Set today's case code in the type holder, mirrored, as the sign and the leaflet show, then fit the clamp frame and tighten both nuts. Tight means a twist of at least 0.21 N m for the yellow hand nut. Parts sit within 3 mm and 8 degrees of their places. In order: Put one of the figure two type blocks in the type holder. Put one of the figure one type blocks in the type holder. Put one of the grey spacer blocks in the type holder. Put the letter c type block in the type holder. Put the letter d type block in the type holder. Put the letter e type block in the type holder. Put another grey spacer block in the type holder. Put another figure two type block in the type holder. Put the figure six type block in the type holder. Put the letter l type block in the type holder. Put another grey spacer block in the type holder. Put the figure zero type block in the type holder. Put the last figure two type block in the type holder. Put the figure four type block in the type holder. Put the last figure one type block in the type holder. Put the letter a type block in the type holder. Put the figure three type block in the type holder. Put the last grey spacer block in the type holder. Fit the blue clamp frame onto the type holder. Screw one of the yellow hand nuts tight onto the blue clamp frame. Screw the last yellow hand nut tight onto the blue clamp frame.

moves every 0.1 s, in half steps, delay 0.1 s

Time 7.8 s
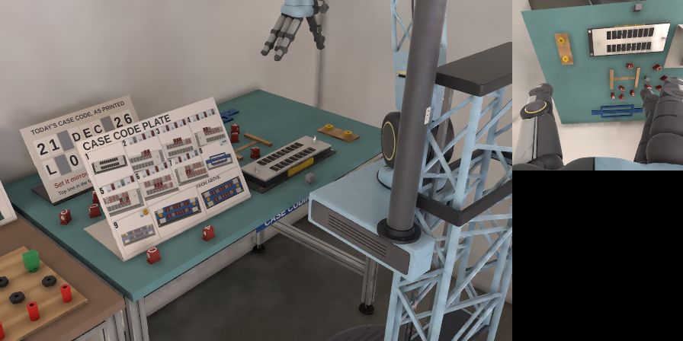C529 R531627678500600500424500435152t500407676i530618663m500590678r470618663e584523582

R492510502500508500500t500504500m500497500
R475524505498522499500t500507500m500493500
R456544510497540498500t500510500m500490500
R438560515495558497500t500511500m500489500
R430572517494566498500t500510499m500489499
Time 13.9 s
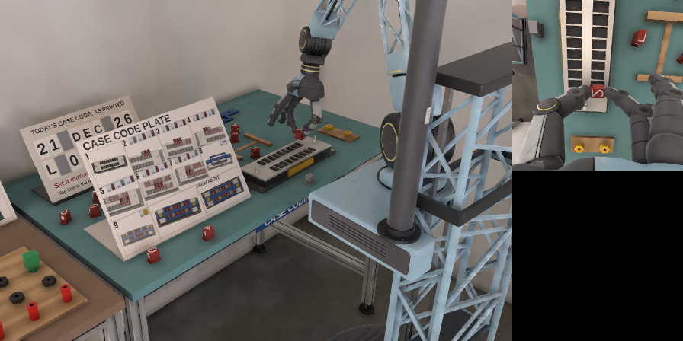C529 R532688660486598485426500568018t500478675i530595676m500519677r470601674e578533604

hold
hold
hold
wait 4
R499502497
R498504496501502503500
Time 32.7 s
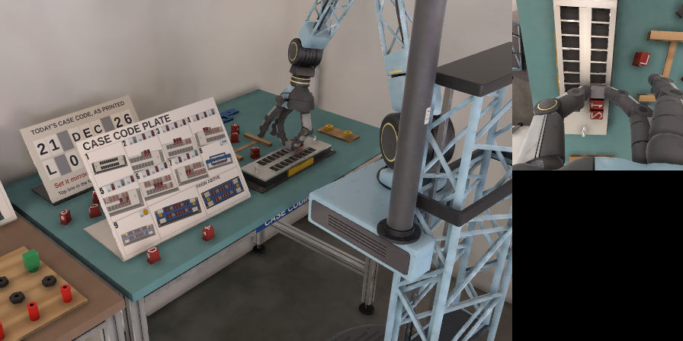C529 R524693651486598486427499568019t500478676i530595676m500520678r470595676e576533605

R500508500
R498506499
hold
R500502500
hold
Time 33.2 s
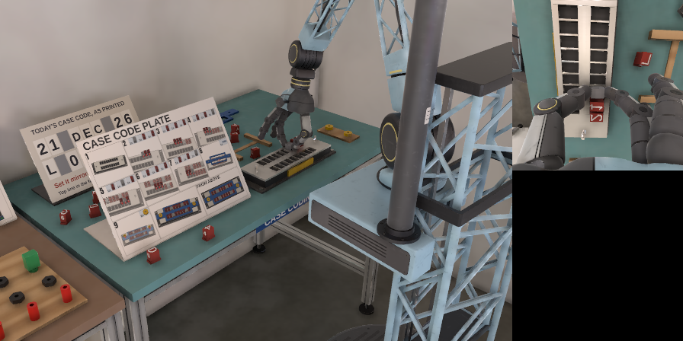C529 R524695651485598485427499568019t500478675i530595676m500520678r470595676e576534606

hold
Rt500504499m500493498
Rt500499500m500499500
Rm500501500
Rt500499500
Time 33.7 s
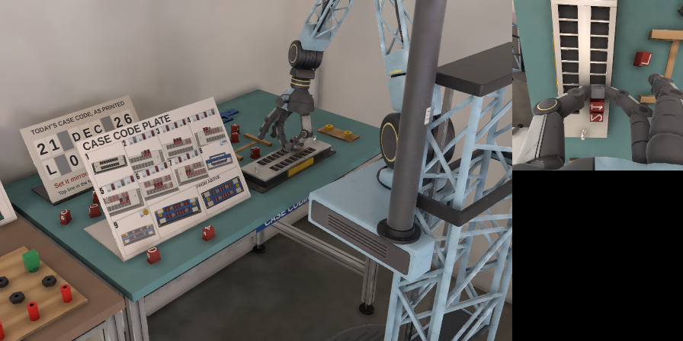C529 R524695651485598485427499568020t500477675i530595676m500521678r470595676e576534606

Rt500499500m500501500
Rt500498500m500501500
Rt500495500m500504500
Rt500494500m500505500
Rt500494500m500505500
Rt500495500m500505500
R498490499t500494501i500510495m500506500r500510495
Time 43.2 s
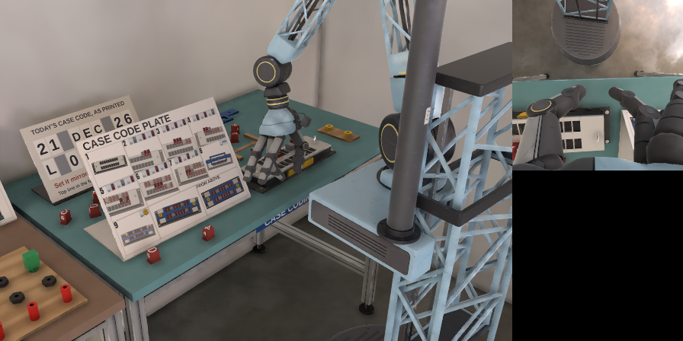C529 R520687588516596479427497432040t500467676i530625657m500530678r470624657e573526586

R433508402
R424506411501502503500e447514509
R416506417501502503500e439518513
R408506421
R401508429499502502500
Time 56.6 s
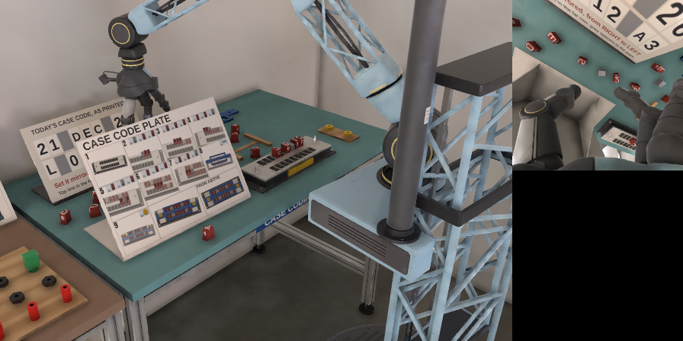C529 R416665612500600500523500597059t500458676i530624657m500540678r470625657e516549576

R476462475498436506500t500505500m500494500
R467488469498420506500t500505500m500494500
R465512466500414507500t500505500
R461528465497414508500t500502500m500496499
R460532467495414508500t500506499i500496503m500490498r500496504
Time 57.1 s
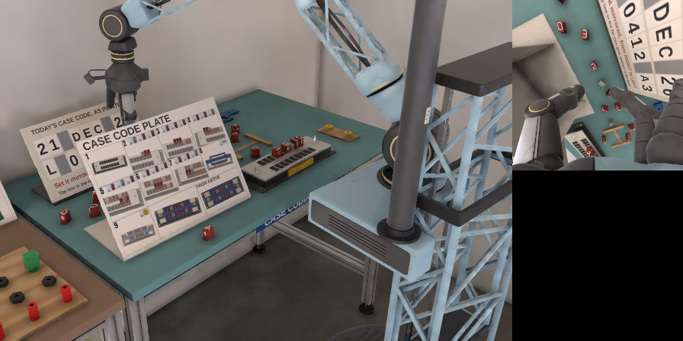C529 R408660604495600498457499590042t500465676i530624657m500531678r470625657e517548579

R463534469493412507500t500501500i500500499m500499500r500501500
R464534467492412505500t500501500i500501499m500502500
R461532468492414505500m500505501r500501499
R460534467492414505500
R461538465492414502500r500501499
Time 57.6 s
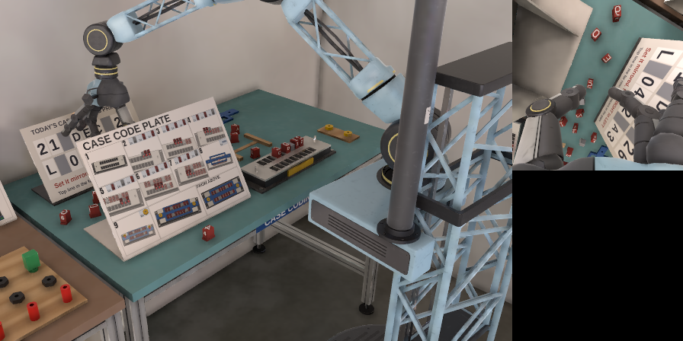C529 R397668595496599488404500528039t500467676i530625657m500530678r470624658e509559589

R463544464493414500500r500502498
R462560466491414499500e439594520
R464572467492420497500e436602511
R472576477496446500500
R484566485497472501500r500503497
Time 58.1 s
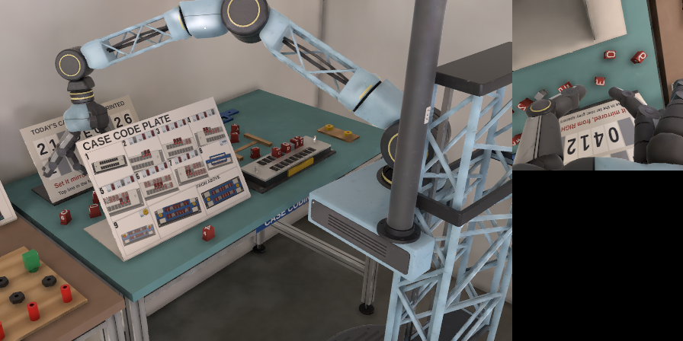C529 R387684586510598482412500452040t500467676i530625657m500530678r470623659e494583595

R496544495500488500500
R498526499500496500500
R499510497
hold
hold
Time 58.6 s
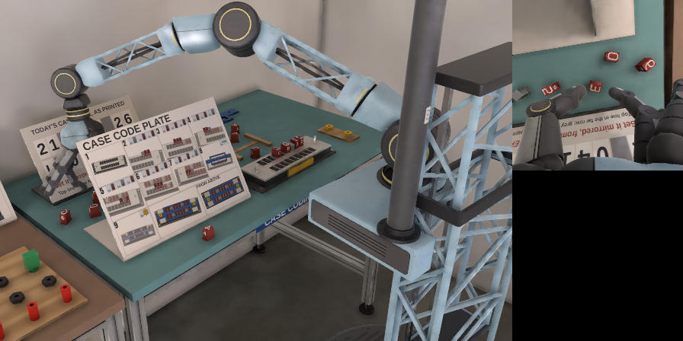C529 R386693584512598483417500444040t500467676i530625657m500530678r470622659e489591595

hold
hold
R505520503
R508538505
R505538503500502500500
R502524501
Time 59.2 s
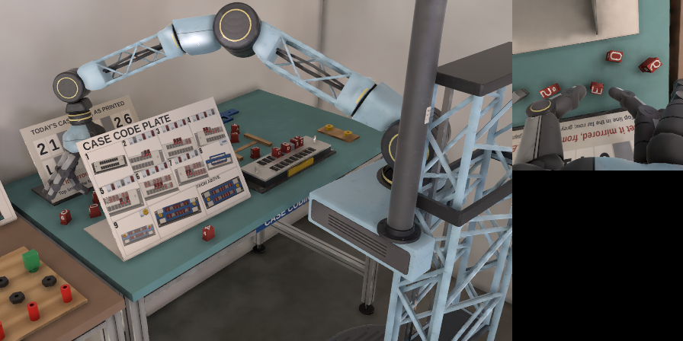C529 R387697585511598483417500445040t500467676i530625657m500530678r470622659e489592595

R500512500
R499506502t500501500m500498500r500502498
R499504502t500505500m500495500
Rt500508500m500491500
Rt500511500m500490500
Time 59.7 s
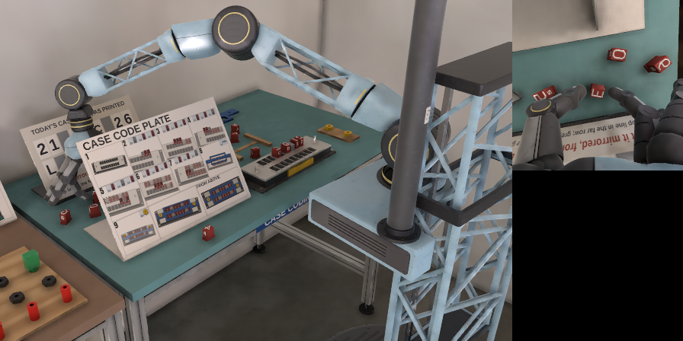C529 R387701585511598483416500445037t500468676i530625657m500529678r470622660e488594596

Rt500504500m500495500
Rt500504500m500495500
Rm500495498
Rt500508497i500495505m500487495r500500499
Rt500513495i500493506m500479491r500496503
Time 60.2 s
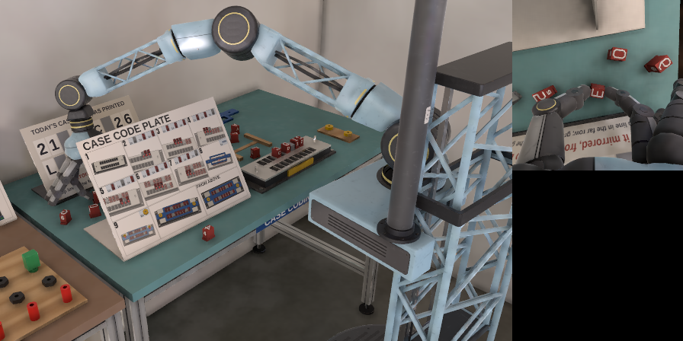C529 R387701585511598483416500445022t500476676i530625657m500521678r470621660e488594596

R503496499i500493506r500493506
R503480502t500513495i500492506r500494505
R511460509500502500500i500492506m500480492r500495503
R536454528500510500500i500492506r500496503
R565458551500520500500i500492505r500497502
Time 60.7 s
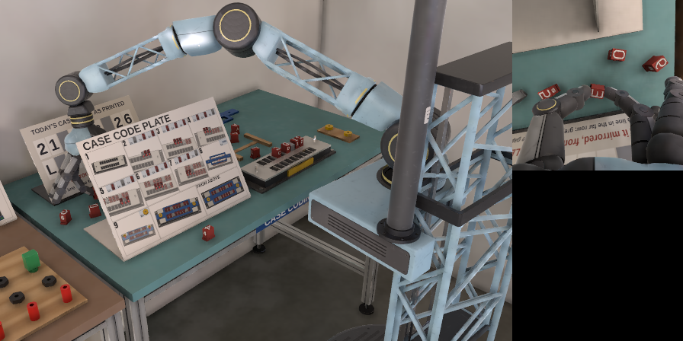C529 R387698586511598483416500445019t500477675i530616664m500519677r470613667e489591596

R583466568500526500500t500513496i500492505m500479492
R592478571498528499500i500492505
R595486571498528499500i500492505r500499500
R594488572498528499500
R591488573498526499500t500512496m500480492r500497502e575450534
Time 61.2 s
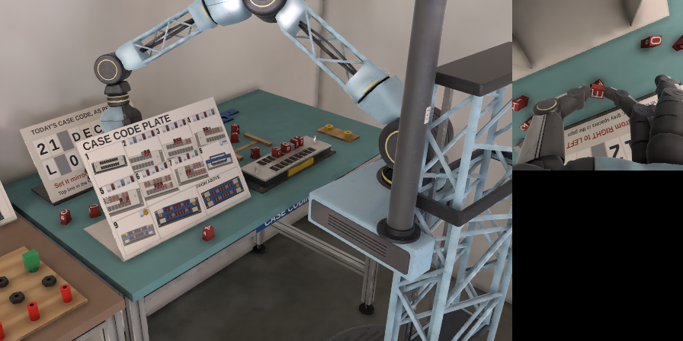C529 R409689603506598481406500467019t500477675i530603673m500519678r470608670e509571606

R590490575498526499500m500481493r500495503e575456532
R593488574501528498500t500511496m500482493r500494503e573456523
R594484572501528498500r500498501e573456516
R595484574498528499500r500498501
R596488576498528499500t500510496m500483493r500497501
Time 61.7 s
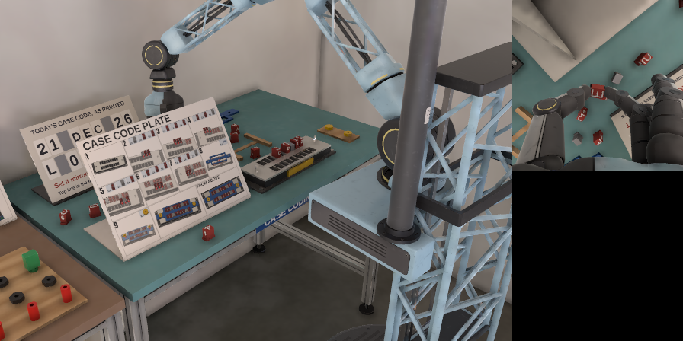C529 R432687621502598480401499490019t500477675i530600675m500519678r470602674e529558613

R596488569500528500500
R598486559501526498500
R602486552499526497500r500496501
R606490550498528499500
R612492541500528500500t500511496m500482493r500497501
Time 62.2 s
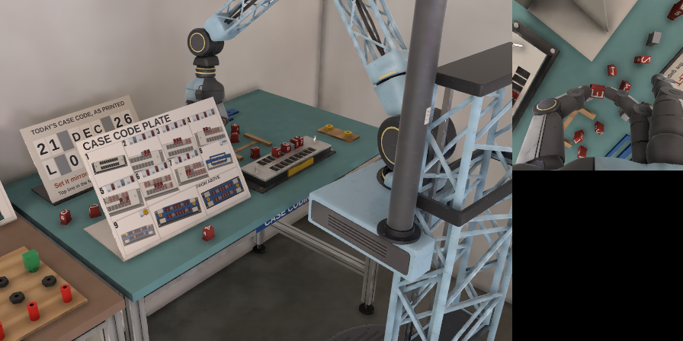C529 R458683639496598480401499516019t500477675i530600675m500519678r470598675e549547614

R614490531501528498500
R615492517499528497500
R617494507498526499500
R616496494498524499500
R611500483498524499500
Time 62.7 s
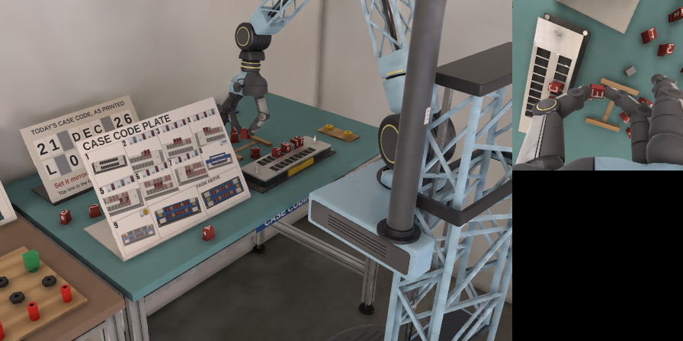C529 R492681648490598482410499544019t500477675i530600675m500519678r470595676e567536607

R602510478501522498500
R591520478501518498500
R555534485498510499500
R518544495
R500540500
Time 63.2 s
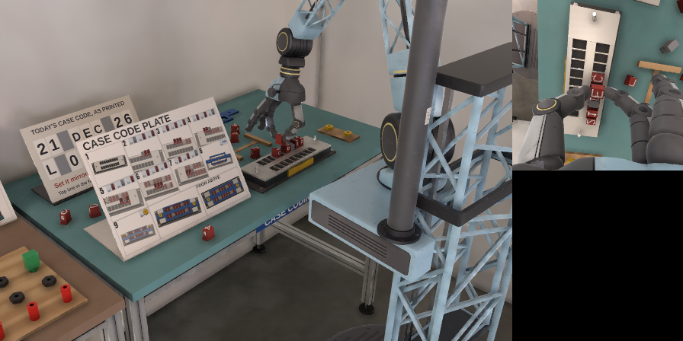C529 R517685643487598484420499560019t500477675i530600675m500519678r470595676e578530598

R498526499
hold
R500504500
hold
hold
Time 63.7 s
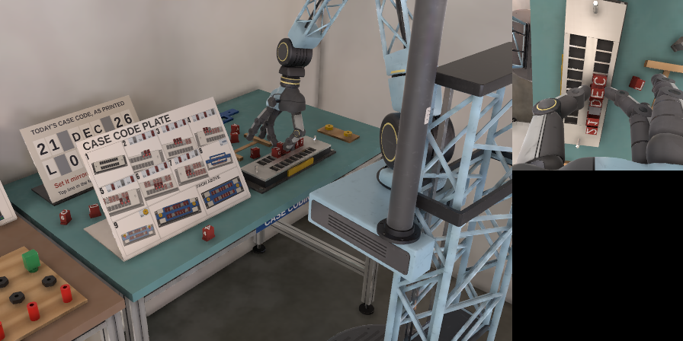C529 R517691643487598483420500559019t500477675i530600675m500519678r470595676e576533603

hold
R501500503502500501500
R501504506
R501508503502500501500
R499510502
R500508500
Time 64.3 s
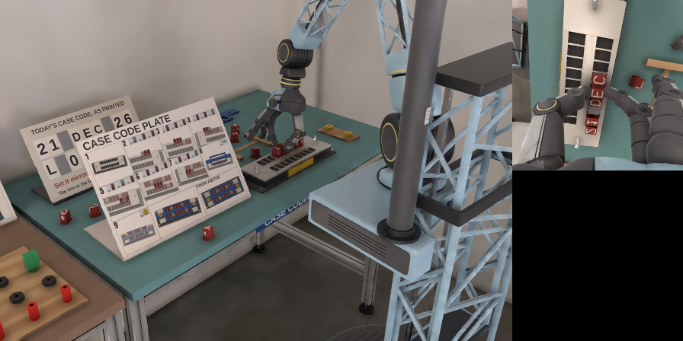C529 R517692643487598484420499559019t500477675i530600675m500519678r470595676e576533604

R499506502
hold
R500502500
hold
R500500500
hold
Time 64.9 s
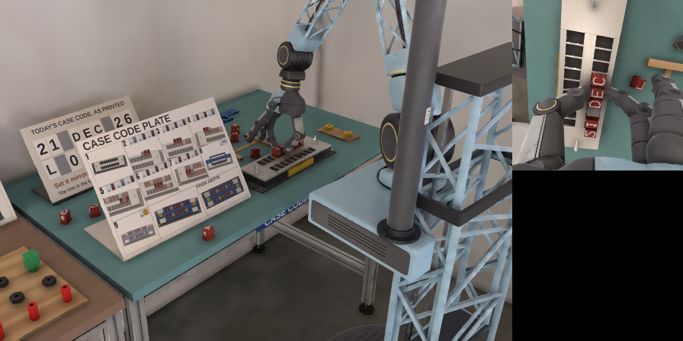C529 R517694643487598484420498559019t500477675i530600675m500519678r470595676e576534605

hold
Rt500506498m500491497
Rt500501500m500499500
R500502500t500499500m500501500
Rt500499500
R500500500t500499500m500500499
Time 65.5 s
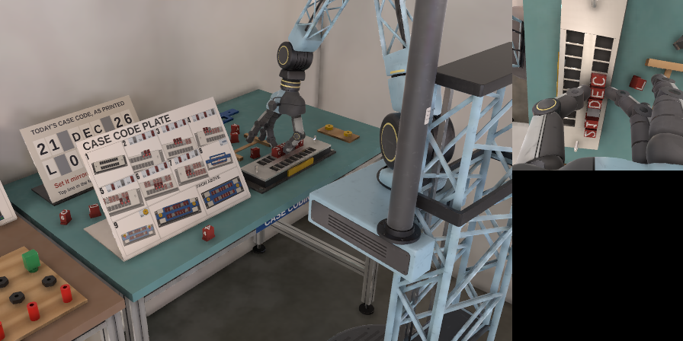C529 R517694643487598484420498559022t500476675i530600675m500521678r470595676e576534605

Rt500499500m500501500
Rt500496500m500503500
Rm500503500
Ri500502499r500502499
Rt500499500i500513492m500502500r500514493
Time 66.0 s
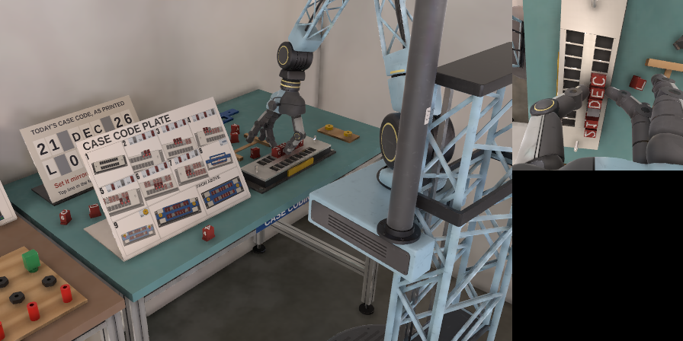C529 R517694643487598484420498559028t500473675i530600675m500524678r470595676e576534605

R500490500t500497500i500518488m500504500r500517491
R497472501t500496500i500518488m500506500r500521488
R482460502500492500500t500496500i500512491r500518488
R453458506500478500500i500509493r500513490
R425474509498466499500t500498500
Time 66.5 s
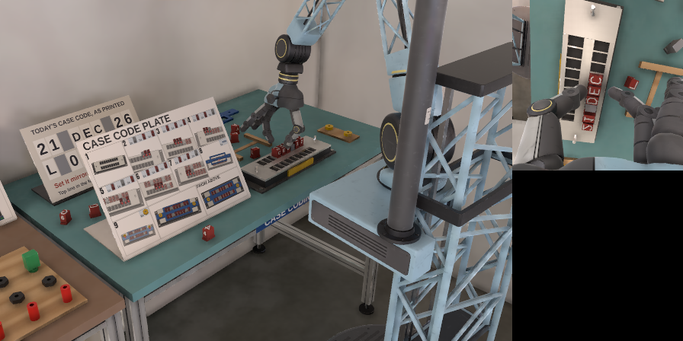C529 R514687644487598484417498556038t500469676i530620661m500530678r470620661e576532602

R405500510498458499500i500504497r500504496
R394518513500452500500r500504496
R389526514500450500500r500505496
R388526511500450500500r500503497e432562565
R391526513500450500500r500504496
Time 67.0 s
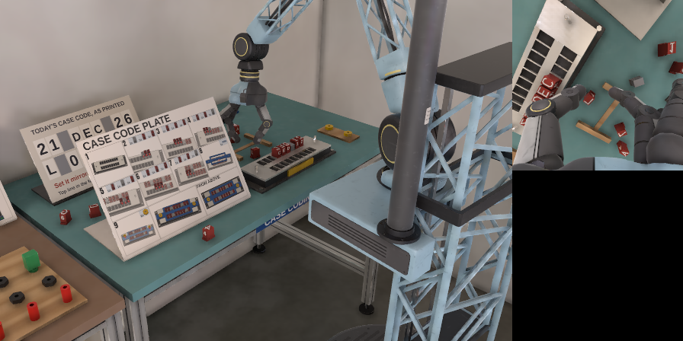C529 R487689647496598479401500516040t500467676i530624657m500530678r470623659e563541613

R406522513502456501500r500501499
R424518508502464501500r500501499
R445510505502474501500
R465506503502486501500
R483502501502494501500
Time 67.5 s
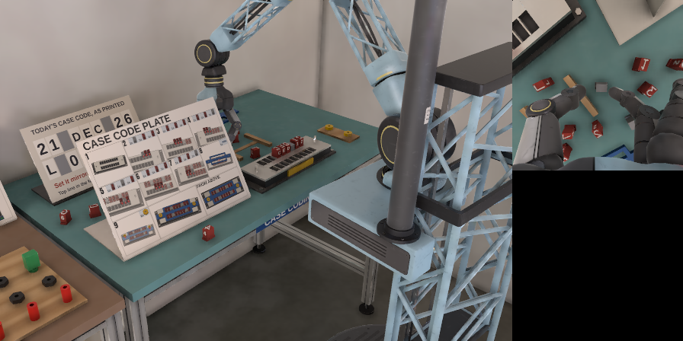C529 R466694649504598479402500481040t500467676i530624657m500530678r470624657e547556624

R494500501
hold
R500500500
hold
hold
R500520496500498500500t500501500m500498500
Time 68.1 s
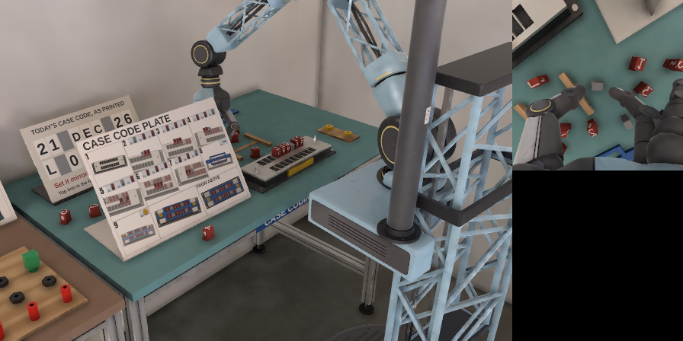C529 R464694649504598480402500480040t500467676i530624657m500530678r470625657e546557625

R503538492500496500500m500497500r500500501
R502538494500496500500t500505499i500496503m500492498r500496504
R501522498t500502500i500501500m500498500r500499500
R500512500i500501499m500498500
R500508500t500504499i500498501m500494499r500499500
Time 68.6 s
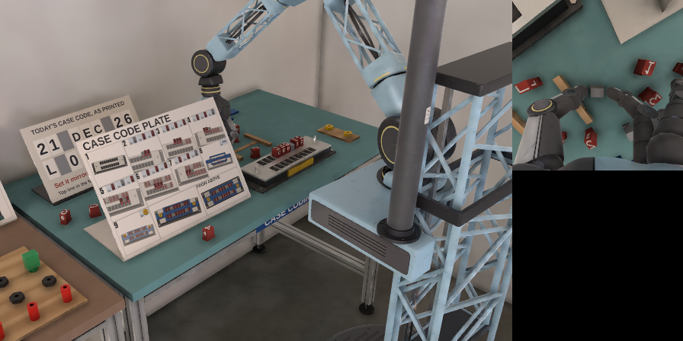C529 R465701648505598480403500477032t500470675i530623658m500525677r470622660e544560627

Rt500502501i500501499m500499501r500504496
R501502498t500505501m500496501
Rt500503501i500503498m500497501
Rt500505500m500495500
Rt500505500
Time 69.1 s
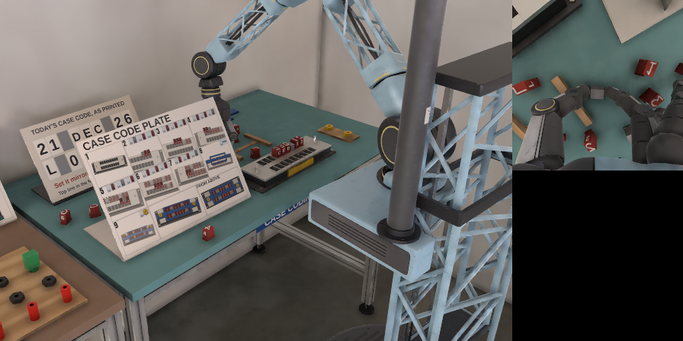C529 R465702648504598480403500477024t500474676i530625657m500521678r470619662e543560627

Rt500504499i500499501m500494498r500505496
Rt500509497i500494505m500486495r500501499
Rt500512495i500493506m500479491r500497503
R500496500t500511496i500493506m500482493r500492506
R500482500i500492506r500492506
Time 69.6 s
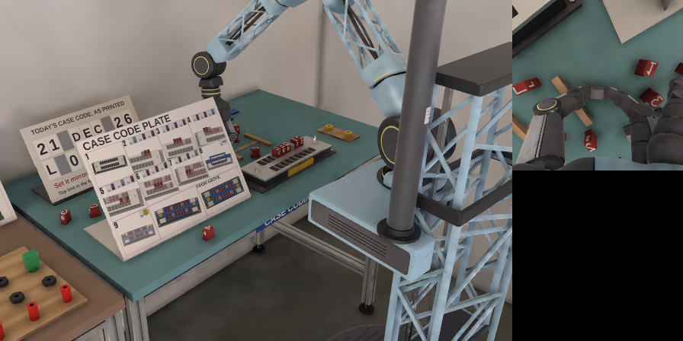C529 R465702648504598480403500477019t500477676i530621660m500519678r470619662e543560627

R506464499500504500500i500492506m500484494r500493505
R527444491500516500500i500492506r500492505
R551434483500532500500t500510497i500492505
R577442476500546500500i500492505r500494504
R594458473498556499500i500493504r500494503
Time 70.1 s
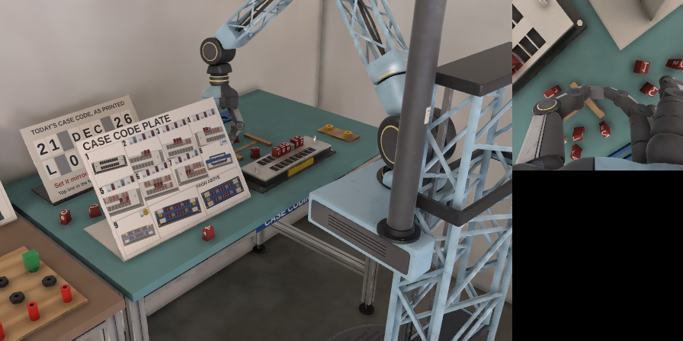C529 R472690646501598480400500494019t500477675i530608670m500519678r470606671e550551621

R601468472497562501500i500492504
R601472472497562501500
R599478471498560499500t500509497i500494503m500485495r500496502
R593486470498556499500i500494503r500495502
R578504474498546499500
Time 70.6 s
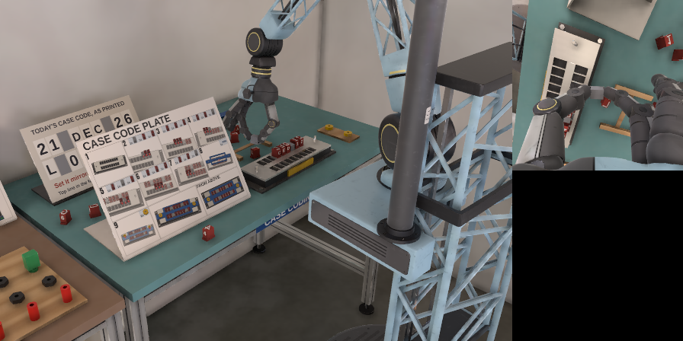C529 R499682638489598483413499550019t500477676i530599675m500519678r470600674e569533602

R560524481498536499500
R532540492498520499500m500486495r500498501
R509542497t500508497
R500534500m500487495
R500522500
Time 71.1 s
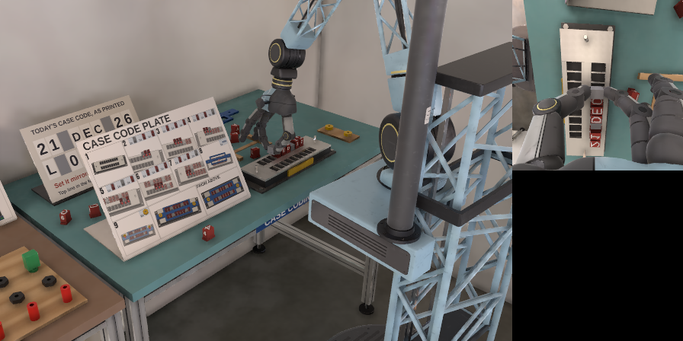C529 R510689635485598485427500568019t500477676i530595676m500519678r470595676e573530598

R500510500
hold
hold
hold
hold
R502502501
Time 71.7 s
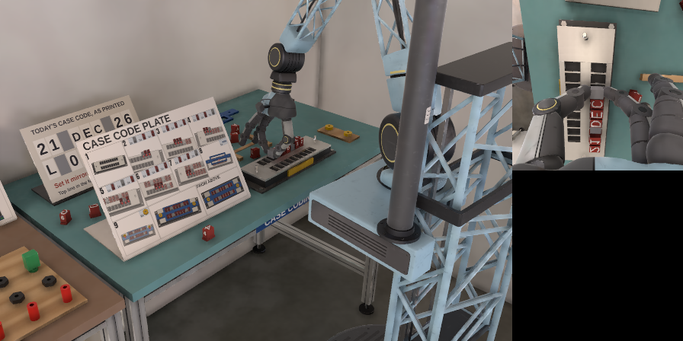C529 R510692635486598485426500568019t500477676i530595676m500519678r470595676e572532600

R501504503
R501506503
R502508501
R500508500
R500508500
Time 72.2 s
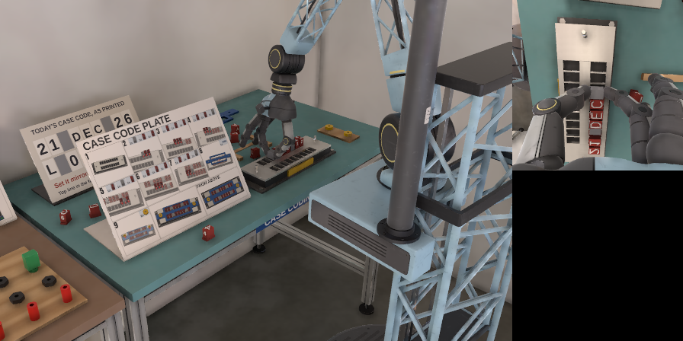C529 R510694635486598485426500567019t500477676i530595676m500519678r470595676e572532602

Rt500509497m500486495
Rt500510497m500485495
Rt500511497m500483494
hold
hold
R500498500
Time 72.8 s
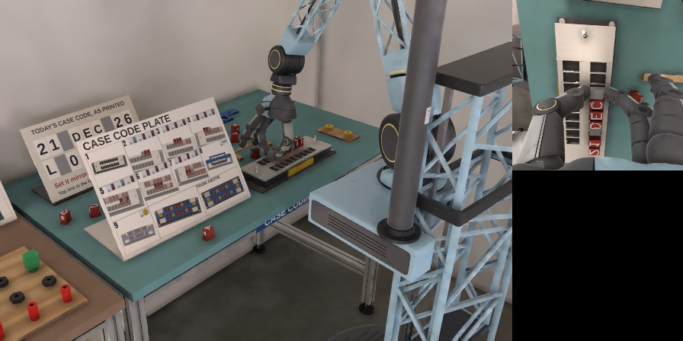C529 R510694635486598485426500567018t500477675i530595676m500518677r470595676e571533602

R500494500
R500490500
R500488500t500510497m500484494
Rt500509497m500485495
Rm500486495
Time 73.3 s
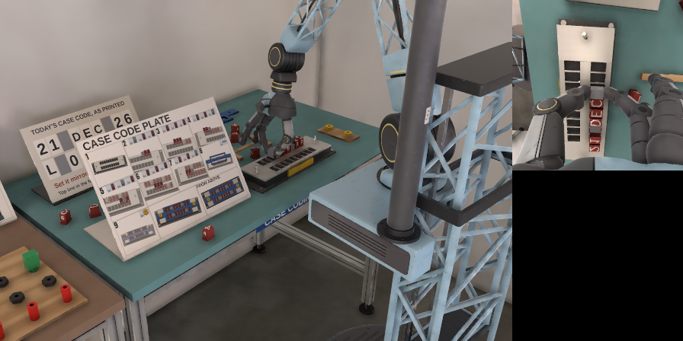C529 R510692635486598485426500567019t500477676i530595676m500519678r470595676e572532600

Rt500508497m500487495
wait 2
R498502499m500488496
R497506498
R498510499m500487495
R501512498
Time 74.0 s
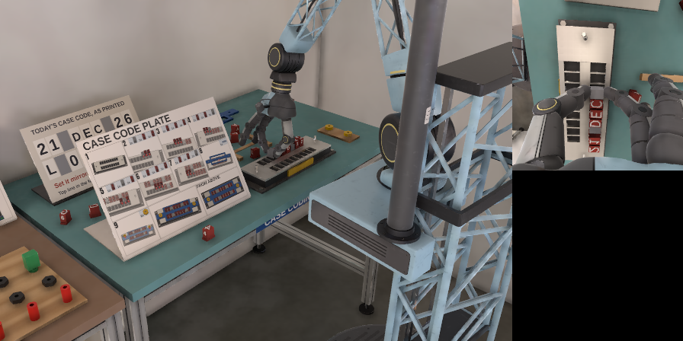C529 R509693635486598485426500567019t500477676i530595676m500519678r470595676e572532601

R501510498
R500508500
Rm500486495
Rt500509497m500484494
Rt500510497m500483494
Rt500511496m500482493
hold
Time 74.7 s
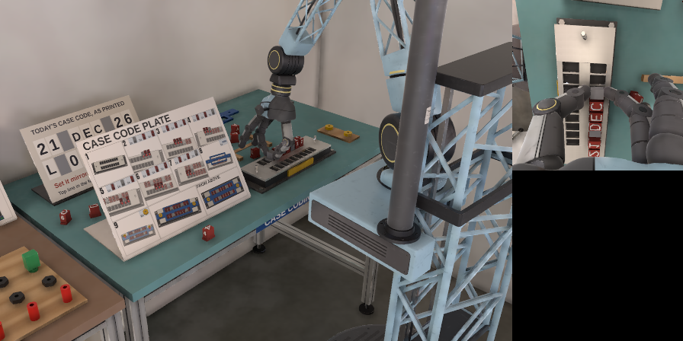C529 R509694635486598485426500567018t500477675i530595676m500519677r470595676e571533602

hold
R500486500
R502470501
R500466500
R500474500
R500486500
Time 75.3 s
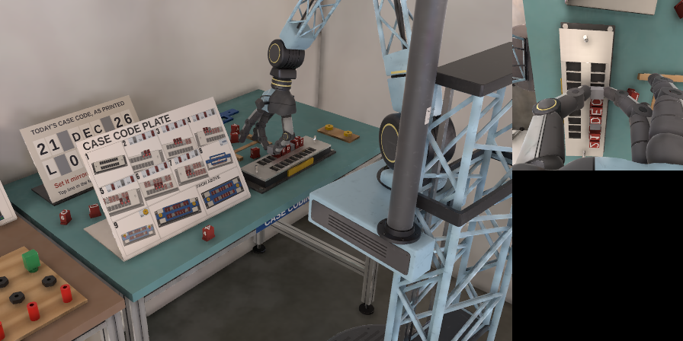C529 R509689635486598485426500567018t500477675i530595676m500519677r470595676e573531598

hold
hold
hold
hold
R500508500
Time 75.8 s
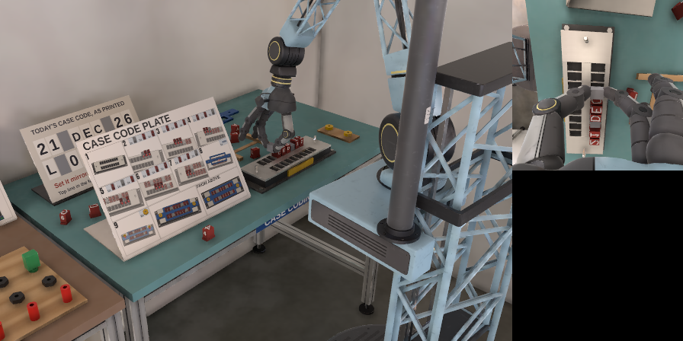C529 R509688635486598485426500567018t500477675i530595676m500519677r470595676e573530597

R498516499
R498520499500502500500
R498520499
R501520498
R500518500
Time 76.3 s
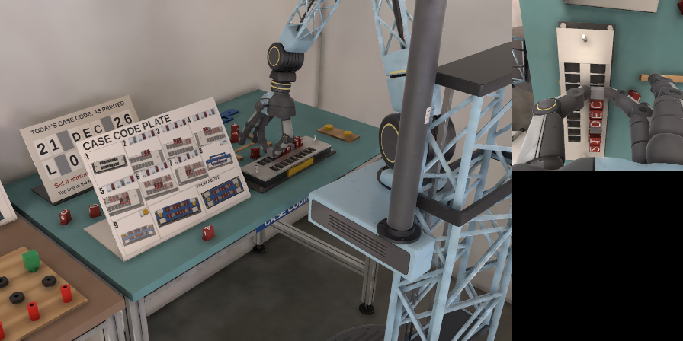C529 R509692635486598485427500568018t500477675i530595676m500519677r470595676e572531600

R500512500
R500508500
hold
R500502500
hold
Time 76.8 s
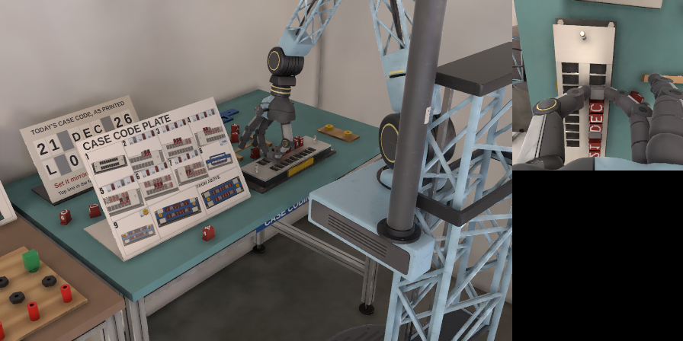C529 R509695635486598485427500568018t500477675i530595676m500519677r470595676e571533602

hold
Rt500506499m500490497
Rt500501500m500499500
Rt500499500m500501500
R500502500
Rt500499499m500500499
Rt500498500m500500499
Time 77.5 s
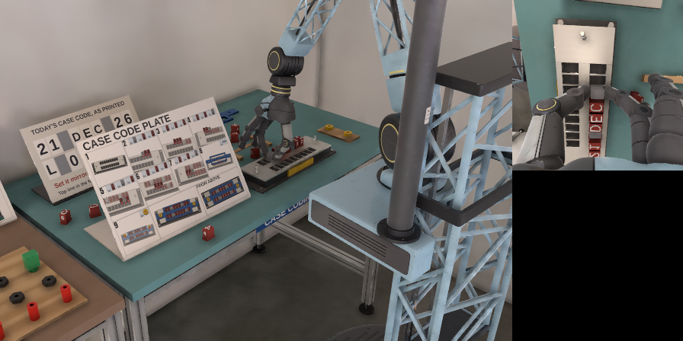C529 R509695635486598485427500568021t500476675i530595676m500521678r470595676e571533602

Rt500495500m500503499
hold
Rt500495500
hold
R498490499t500493501i500511494m500505501r500511494
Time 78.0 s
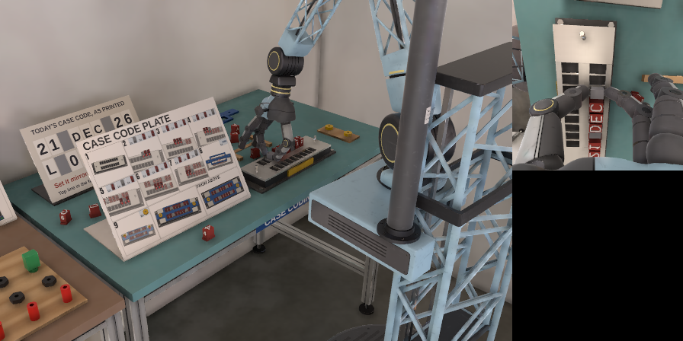C529 R509695635486598485427500568028t500473675i530595676m500524677r470595676e571533602

R497472501t500491501i500517491m500506501r500517491
R482462512t500495501i500523485m500506501r500517490
R461466532t500499500i500516489r500516489
R439480551i500513490r500514489e482518529
R428496563500502500500t500502500i500509493r500511491
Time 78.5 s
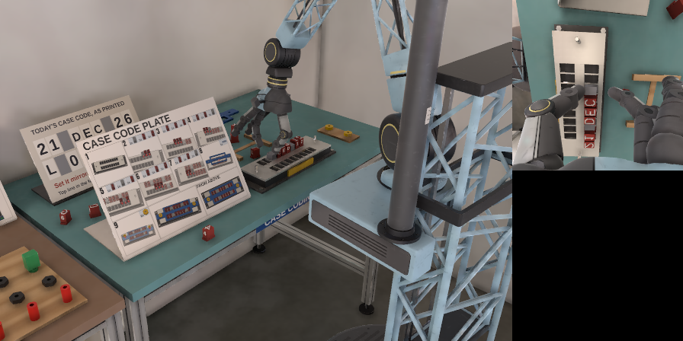C529 R505688638485598485427499568041t500465676i530615664m500530678r470612667e571532600

R424506570r500507494
R423512572r500504497
R423514572
R422516573502502501500
R418516571
